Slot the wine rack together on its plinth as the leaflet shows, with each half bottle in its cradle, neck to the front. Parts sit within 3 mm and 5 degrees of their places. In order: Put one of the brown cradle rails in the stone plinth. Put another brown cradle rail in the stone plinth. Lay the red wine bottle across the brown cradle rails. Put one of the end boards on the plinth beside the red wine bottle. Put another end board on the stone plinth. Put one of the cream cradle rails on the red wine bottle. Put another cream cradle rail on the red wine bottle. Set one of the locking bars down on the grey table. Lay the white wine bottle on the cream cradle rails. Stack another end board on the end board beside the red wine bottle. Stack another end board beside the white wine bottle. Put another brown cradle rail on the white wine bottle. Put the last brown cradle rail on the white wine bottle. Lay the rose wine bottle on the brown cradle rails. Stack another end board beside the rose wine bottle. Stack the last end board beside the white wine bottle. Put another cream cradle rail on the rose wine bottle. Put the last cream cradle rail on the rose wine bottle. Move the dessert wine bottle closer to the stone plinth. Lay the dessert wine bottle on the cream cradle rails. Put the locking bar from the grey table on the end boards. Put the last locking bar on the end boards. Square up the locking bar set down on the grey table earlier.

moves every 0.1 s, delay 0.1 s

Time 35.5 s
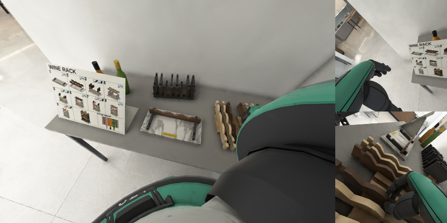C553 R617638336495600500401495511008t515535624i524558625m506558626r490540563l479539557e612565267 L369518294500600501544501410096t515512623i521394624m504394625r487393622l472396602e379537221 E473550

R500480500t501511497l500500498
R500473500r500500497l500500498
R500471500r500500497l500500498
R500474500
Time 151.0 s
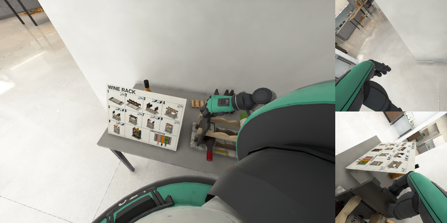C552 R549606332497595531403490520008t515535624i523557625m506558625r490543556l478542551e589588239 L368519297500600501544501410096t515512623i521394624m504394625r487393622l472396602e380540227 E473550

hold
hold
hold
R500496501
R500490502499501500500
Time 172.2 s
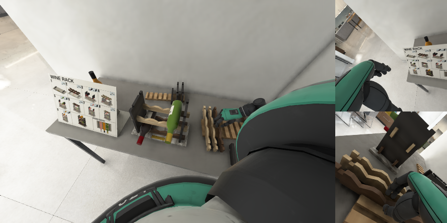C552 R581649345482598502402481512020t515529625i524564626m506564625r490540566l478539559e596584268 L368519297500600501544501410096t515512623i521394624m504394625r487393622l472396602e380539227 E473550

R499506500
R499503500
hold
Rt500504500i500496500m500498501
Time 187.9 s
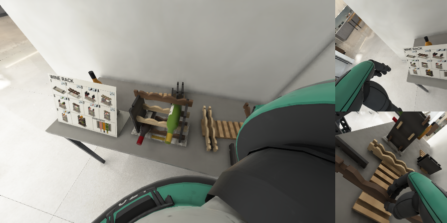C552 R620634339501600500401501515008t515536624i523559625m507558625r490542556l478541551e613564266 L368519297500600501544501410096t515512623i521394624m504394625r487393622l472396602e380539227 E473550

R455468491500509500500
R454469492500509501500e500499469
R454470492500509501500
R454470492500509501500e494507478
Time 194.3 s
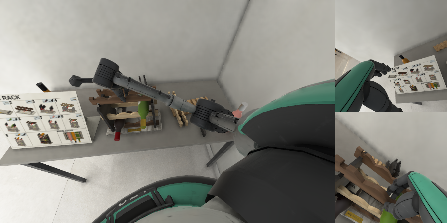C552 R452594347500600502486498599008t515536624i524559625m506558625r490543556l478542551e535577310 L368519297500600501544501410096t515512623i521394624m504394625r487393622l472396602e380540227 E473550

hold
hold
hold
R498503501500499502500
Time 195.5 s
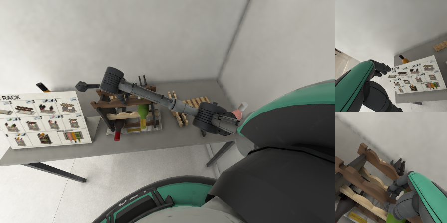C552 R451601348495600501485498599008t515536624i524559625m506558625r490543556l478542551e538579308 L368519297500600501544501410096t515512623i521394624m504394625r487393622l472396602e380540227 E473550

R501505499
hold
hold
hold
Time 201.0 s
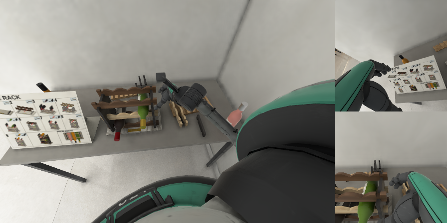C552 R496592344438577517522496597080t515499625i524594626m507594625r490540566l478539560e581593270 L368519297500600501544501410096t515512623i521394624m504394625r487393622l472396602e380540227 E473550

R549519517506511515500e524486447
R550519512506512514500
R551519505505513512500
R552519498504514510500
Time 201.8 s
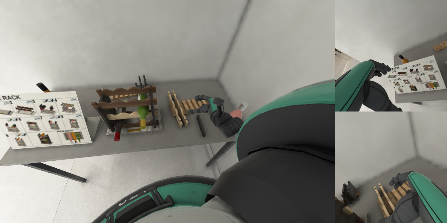C552 R537606347431552550556496583080t515499625i524594626m507594625r490540566l478539560e589583226 L368519297500600501544501410096t515512623i521394624m504394625r487393622l472396602e380540227 E473550

R543515473499516502500
R543515472498516502500e470484461
R543515472498517501500e475482467
R543515473498517501500e480481473
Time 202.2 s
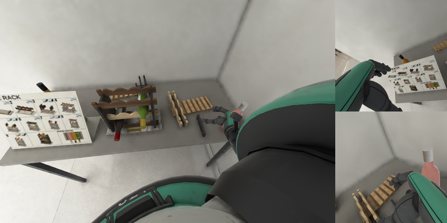C552 R556612336442552563574500567080t515499625i524594626m507594625r490540566l478539560e577576208 L368519297500600501544501410096t515512623i521394624m504394625r487393622l472396602e380540227 E473550

R543515473498516502500e482482478
R544515474498516502500e484485482
R545515476498515501500e488489488
R547514485499513499500e502494497
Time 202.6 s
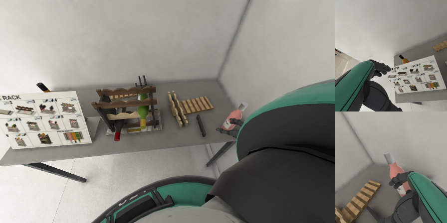C552 R575618325457552573587503549080t515499625i524594626m507594625r490540566l478539560e570568198 L368519297500600501544501410096t515512623i521394624m504394625r487393622l472396602e380540227 E473550

R549515496499509498500e518498506
R549514510499504497500e533503517
R546512521500499497500e538506524
R536509524500497496500
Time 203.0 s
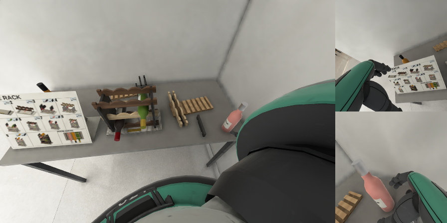C552 R595624325465555576592502540080t515499625i524594626m507594625r490540566l478539560e576567200 L368519297500600501544501410096t515512623i521394624m504394625r487393622l472396602e380540227 E473550

R524505520500497497500
R512502511500498498500
hold
R500499500
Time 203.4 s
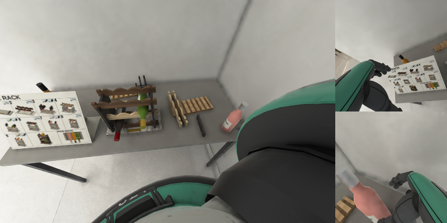C552 R604627331464555575590499544080t515499625i524594626m507594625r490540566l478539560e587569208 L368519297500600501544501410096t515512623i521394624m504394625r487393622l472396602e380540227 E473550

hold
R499501501
R493504508
R488508515499500501500
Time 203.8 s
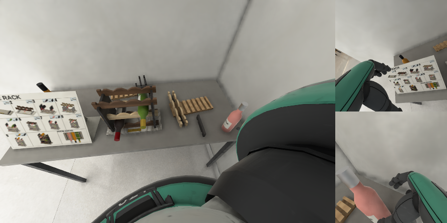C552 R604627332464556575590498544080t515499625i524594626m507594625r490540566l478539560e587569208 L368519297500600501544501410096t515512623i521394624m504394625r487393622l472396602e380540227 E473550

R486510518
R489511517
R490511517
R491511516
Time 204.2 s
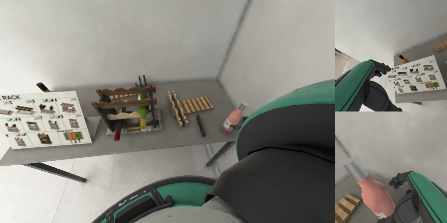C552 R599631339464556575590500544080t515499625i524594626m507594625r490540566l478539560e587575213 L368519297500600501544501410096t515512623i521394624m504394625r487393622l472396602e380540227 E473550

R492511515e499512514
R493510513
R496505509
R498502503
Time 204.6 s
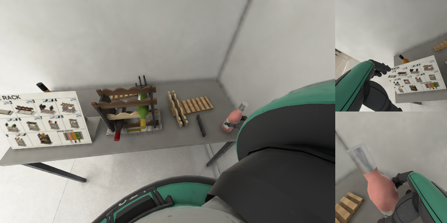C552 R596636345464556575590499544080t515499625i524594626m507594625r490540566l478539560e586580219 L368519297500600501544501410096t515512623i521394624m504394625r487393622l472396602e380540227 E473550

hold
hold
Rt500502500i500498500m500497500
Rt500504500i500496500m500495500
Rt500504500i500496500m500495500
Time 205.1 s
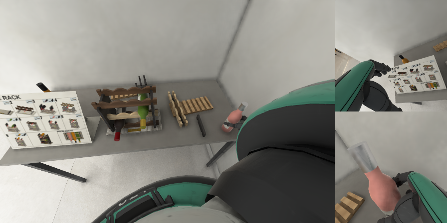C552 R595636345464556575590499544079t515500625i524593626m507593625r490540566l478539560e586581220 L368519297500600501544501410096t515512623i521394624m504394625r487393622l472396602e380540227 E473550

Rt500504500i500496500m500495500
Rt500504500i500496500m500495500
Rt500504500i500496500m500495500
Rt500504500i500496500m500495500
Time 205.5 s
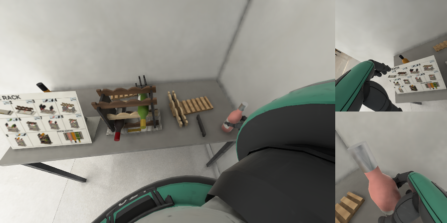C552 R595636345464556575590500544067t515505625i524588626m506586625r490540566l478539560e586581220 L368519297500600501544501410096t515512623i521394624m504394625r487393622l472396602e380540227 E473550

Rt500504500i500496500m500495500
Rt500504500i500495500m499500500
Rt500504500i500495500m500501500
Rt500504500i500495500
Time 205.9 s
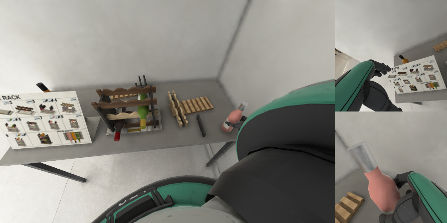C552 R595636345464556575590499544058t515510625i524582626m506583625r490540566l478539560e586581220 L368519297500600501544501410096t515512623i521394624m504394625r487393622l472396602e380540227 E473550

Rt500504500i500501500
Rt500504500
Rt500506499i499496499m500496499l501500499
Rt501518497i499488498m500490498r500500497l501501498
Rt502530493i498481497m499484496l501500497
Rt503532492i498481497m499483496r500500497l501500497
Rt503534491i498480497m499482496r500500497
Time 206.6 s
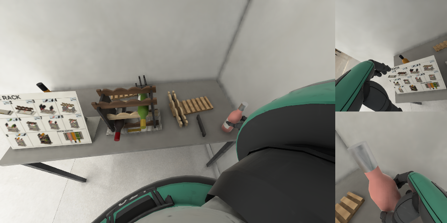C552 R595636345464556575590500544051t515515624i524580625m506582625r490540563l479539557e586581220 L368519297500600501544501410096t515512623i521394624m504394625r487393622l472396602e380540227 E473550

R501499499r500500497l501500498
R501498499r500500497l500500498
R500497500m500483496r500501497l500500498
R500495500
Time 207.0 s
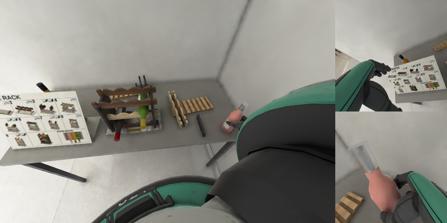C552 R595635345464556575590500544051t515515624i523580625m506581625r490540560l479539554e586581220 L368519297500600501544501410096t515512623i521394624m504394625r487393622l472396602e380540227 E473550

R500493500r500501498l500501498
R500490500
R499487500
R500484499r500501498l500501499
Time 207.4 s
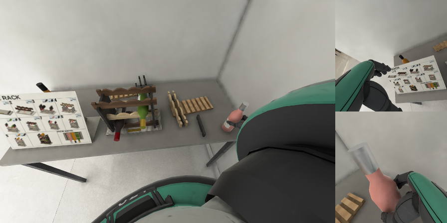C552 R595633345464556575590500544051t513515624i523580625m506581625r490541558l478540552e587580219 L368519297500600501544501410096t515512623i521394624m504394625r487393622l472396602e380540227 E473550

R501481499
R501482499
R500485499t506535491r499502499l500501499
R500491500
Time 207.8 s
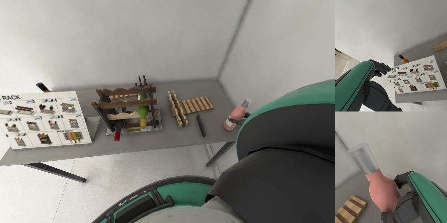C552 R595627345464556575590500544051t513515624i523580625m506581625r490542556l478541551e590576218 L368519297500600501544501410096t515512623i521394624m504394625r487393622l472396602e380540227 E473550

hold
hold
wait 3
R499497499
hold
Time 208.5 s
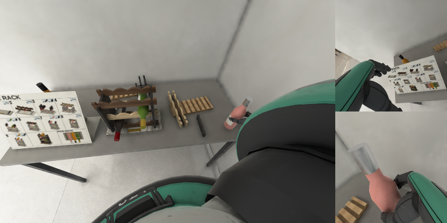C552 R595626345464556575590500544051t513515624i523580625m506581625r489543556l478542551e591575218 L368519297500600501544501410096t515512623i521394624m504394625r487393622l472396602e380540227 E473550

hold
hold
R485491499502495496500t507535490e496501497
R469484500505491491500e491503494
R458479501506488488500
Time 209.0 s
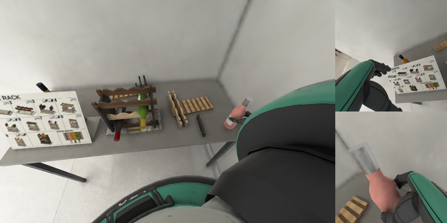C552 R593625345463556574589497546051t513515624i523580625m506581625r489543556l478542551e590575217 L368519297500600501544501410096t515512623i521394624m504394625r487393622l472396602e380540227 E473550

R456478501507487488500
R456478501507487487500
R457479501507487487500
R456478502507486487500
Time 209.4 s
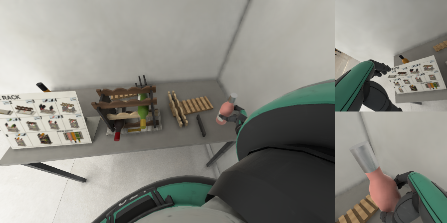C552 R576617346460556573577477559051t515514624i523580625m506581625r489543556l478542551e585578215 L368519297500600501544501410096t515512623i521394624m504394625r487393622l472396602e380539227 E473550

R456478502506486488500e501502503
R456478501506487488500e505501506
R456478501507487487500e508501509
R456477501507486487500e510501512
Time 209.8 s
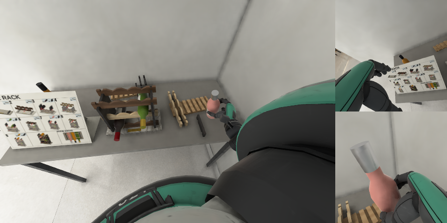C552 R557608347458558570559459570051t516514624i523579625m506580625r489543556l478542551e584579215 L368519297500600501544501410096t515512623i521394624m504394625r487393622l472396602e380539227 E473550

R457478501506486487500t503536491e515500517
R457478501506487488500e519500523
R457478502507487488500e521500529
R457478502507486487500e523500535
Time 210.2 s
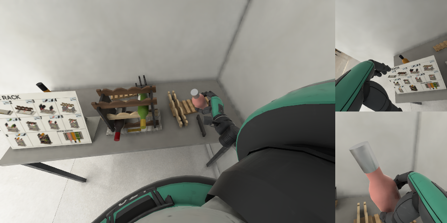C552 R539600347456560567536443574051t515514625i523579625m506580625r489543556l478542551e590580222 L368519297500600501544501410096t515512623i521394624m504394625r487393622l472396602e380539227 E473550

R456477502507486487500i499483497m500486496e523499542
R456478501506487487500e522498548
R457477501506487487500e519496553
R457477501506487487500e515495558
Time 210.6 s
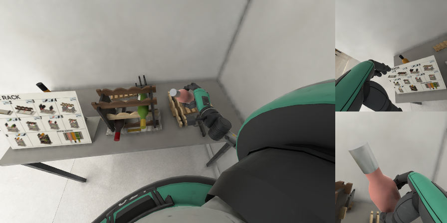C552 R520592348455562564510432572051t515513625i523578625m506579625r489543556l478542551e599580239 L368519297500600501544501410096t515512623i521394624m504394625r487393622l472396602e380539227 E473550

R457477502507486487500e509494561
R456477502507486487500e503492562
R456477501506487487500e496491562
R457477501506487487500e490491559
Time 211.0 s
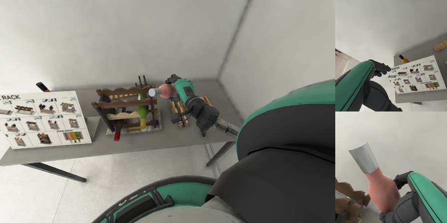C552 R502583349455565562483426565051t516513625i523578625m506579625r489543556l478542551e603578264 L368519297500600501544501410096t515512623i521394624m504394625r487393622l472396602e380539227 E473550

R457477501506487487500e484492555
R456476502506486487500t502537490m500486497e478493551
R456476501507486487500e474493547
R456479501507486488500e471493543
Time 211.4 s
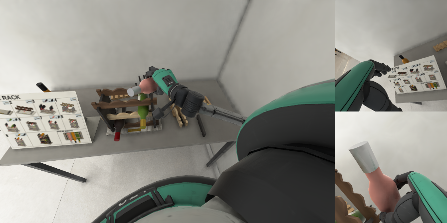C552 R484575350457568559457427553051t516513625i524578625m506579625r489543556l478542551e596575287 L368519297500600501544501410096t515512623i521394624m504394625r487393622l472396602e380540227 E473550

R457482501506486488500
R457487500506486488500
R458493500506486488500
R459500500506486488500
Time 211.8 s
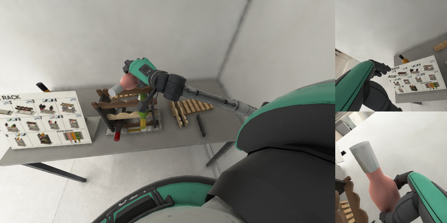C552 R466570351459571558435433536051t516513625i524578625m506579625r489543556l478542551e584573303 L368519297500600501544501410096t515512623i521394624m504394625r487393622l472396602e380539227 E473550

R461505500506486488500t500536490
R462512500506486488500
R462517500506486488500
R463523500506486488500e470489516
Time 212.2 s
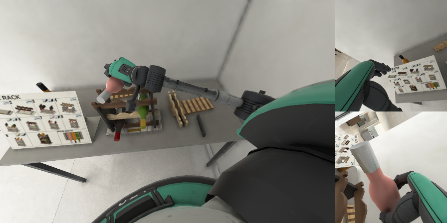C552 R450573352462573557418445517051t516513625i524578625m506579625r489543556l478542551e571570313 L368519297500600501544501410096t515512623i521394624m504394625r487393622l472396602e380540227 E473550

R465526499506486488500e471489514
R470524499505488490500e474490511
R477518499504491493500e478493507
R487508499502495496500e487496504
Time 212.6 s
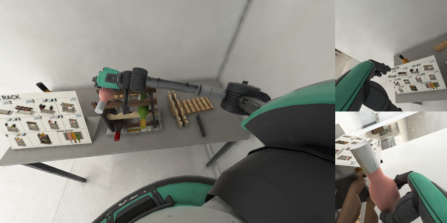C552 R436585352465575556408460497051t516513625i524578625m506580625r489543556l478542551e559565319 L368519297500600501544501410096t515512623i521394624m504394625r487393622l472396602e380539227 E473550

R495501498501498499500e495498501
hold
R500496498
hold
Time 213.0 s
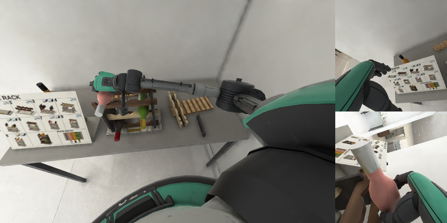C552 R433588352466575557407464492051t516513625i524579625m506580625r489543556l478542551e556564320 L368519297500600501544501410096t515512623i521394624m504394625r487393622l472396602e380540227 E473550

hold
hold
R500497498
hold
hold
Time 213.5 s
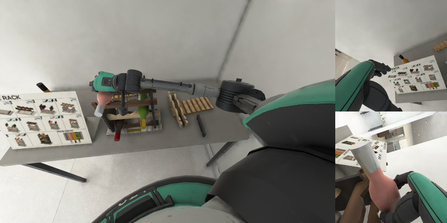C552 R433588352466575557407463492051t516513625i524579625m506580625r489543556l478542551e556565320 L368519297500600501544500410096t515512623i521394624m504394625r487393622l472396602e380540227 E473550

hold
R500503498501498500500
R499508496502497500500
R500510496502498500500
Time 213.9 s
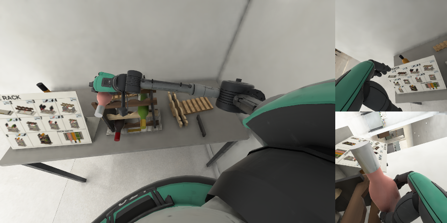C552 R432589352465575557407463490051t516513625i524579625m506580625r489543556l478542551e556565320 L368519297500600501544501410096t515512623i521394624m504394625r487393622l472396602e380540227 E473550

R500507497
R501505499
R501503499
hold
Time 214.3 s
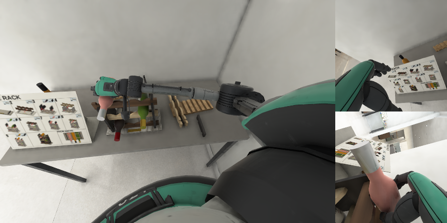C552 R432593351464574557408463489051t516513625i524579625m506580625r489543556l478542551e556567318 L368519297500600501544501410096t515512623i521394624m504394625r487393622l472396602e380540227 E473550

R500499499
hold
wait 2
Rt499536490i499483497
R501498499
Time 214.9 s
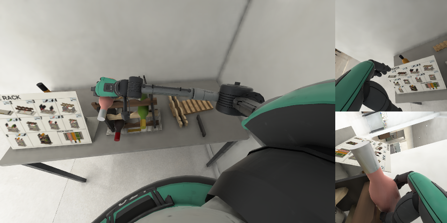C552 R432594351464574557408463489051t516513624i524578625m506580625r489543556l478542551e556567318 L368519297500600501544501410096t515512623i521394624m504394625r487393622l472396602e380540227 E473550

hold
R501498500
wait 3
R501500500t500519497i499492499m500492498
Rt500499500i500499500m500499500
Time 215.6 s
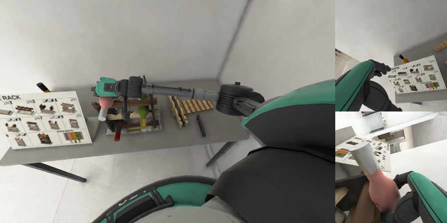C552 R432594351464574557408463489051t514513624i525578625m507580626r489543556l478542551e556567318 L368519297500600501544501410096t515512623i521394624m504394625r487393622l472396602e380540227 E473550

Ri500501500m500501500
Rt500499500i500501500m500502500
Rt499499500i500502500m500502500
Rt500498500i500503500m500502500
Rt500493500i500508500m500507500r500498504l501499503
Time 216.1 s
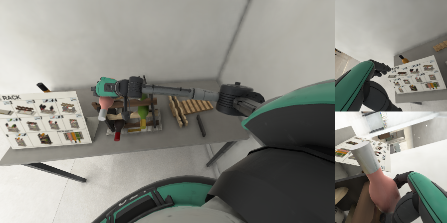C552 R432594351464574557408463489057t514510625i525581625m507583626r489543556l478542551e556567318 L368519297500600501544501410096t515512623i521394624m504394625r487393622l472396602e380540227 E473550

Rt500492500i499509500m500509500r500499504l500499503
Rt500495500i499505500m500505500r500498507l501498506
Rt501499500m499501500r500500504l500499503
R503493500r500501503l500500503
